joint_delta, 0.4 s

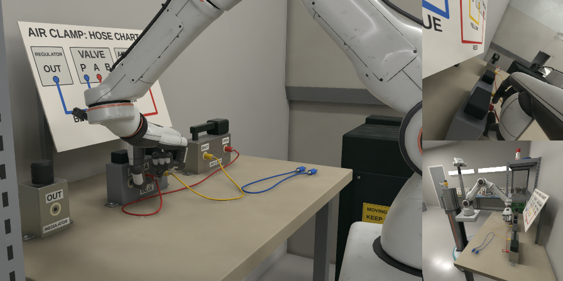R joints 4 35 97 -83 78 117, 642 -239 42, 11 -29 -95, -24 -94 26, 13, tips 23 42 155, 25 89 156, 9 63 93, -14 60 82, -32 58 74. Torso joints 497. Base. Camera 146 676 338, 35 -92 -19, -93 -36 0

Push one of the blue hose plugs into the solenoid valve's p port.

R501490503502508492505t501497499i499506500m500499512r500497508l501499507 B500500500
